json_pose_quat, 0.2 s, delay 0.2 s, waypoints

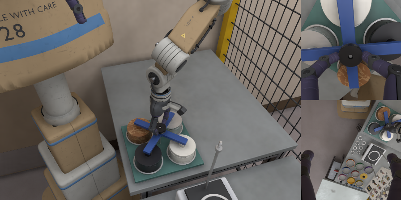R 282 -35 573, 0 0 -100, 0 100 0, 126, tips 0 -74 146, 0 74 147. L 270 241 113, 0 0 -100, 34 -94 0, 36, tips 0 26 145, 0 -26 146. Base. Camera 660 -111 740, -57 45 -69, 63 78 -1
{"right": {"position": [0.282, -0.035, 0.573], "rotation": [0.001, 0.000, -1.000, 0.002], "gripper": 0.126, "thumb": [0.000, -0.074, 0.146], "index": [0.000, 0.074, 0.147]}, "left": {"position": [0.270, 0.241, 0.113], "rotation": [0.002, -0.985, -0.170, 0.001], "gripper": 0.036, "thumb": [0.000, 0.026, 0.145], "index": [0.000, -0.026, 0.146]}, "base": [0.000, 0.000, 0.000]}

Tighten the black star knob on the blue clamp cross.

{"right": {"rotation": [0.000, 0.000, -1.000, 0.001]}, "left": {"rotation": [-0.002, -0.974, 0.226, -0.002], "gripper": 0.019, "thumb": [0.000, 0.008, 0.140], "index": [0.000, 0.000, 0.137]}, "base": [0.000, 0.000, -0.001]}
